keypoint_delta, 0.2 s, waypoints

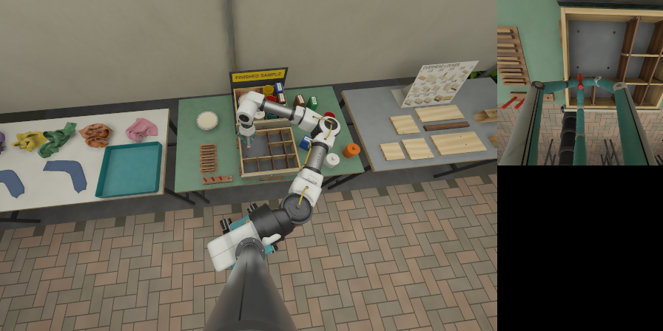R -8 892 483, 1 100 -1, 93 -1 -38, 7, tips 0 -9 198, 9 6 199, -9 6 199. Base. Camera 1084, 0 93 36, 100 0 0

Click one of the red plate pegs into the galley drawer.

R544499555503501499495501504t500513495i481490491m519491492 B500500500
